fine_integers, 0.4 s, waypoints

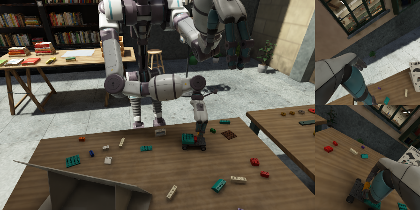R 632 151 94, -1 0 -100, 94 -35 0, 12, tips 22 36 153, 24 81 154, 8 56 78. L 859 43 574, 0 0 -100, -100 0 0, 119, tips 21 14 152, 30 -130 154, 6 -130 154. Base. Camera 1313 -267 723, -83 23 -52, 27 96 -1
63185,15147,9370,-25761,-17961,104,1249,2189,3569,15261,2386,8105,15438,849,5612,7822,85893,4346,57363,22176,-22205,-10,11900,2144,1352,15194,2992,-12961,15359,582,-13013,15448,0,0,0

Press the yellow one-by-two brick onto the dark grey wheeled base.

63206,15036,8980,-25751,-17975,26,0,2556,6088,14454,2750,5614,14551,852,5551,7842,85902,4361,57368,22175,-22204,-4,11900,2138,1350,15194,2993,-12961,15360,582,-13013,15448,2,7,3
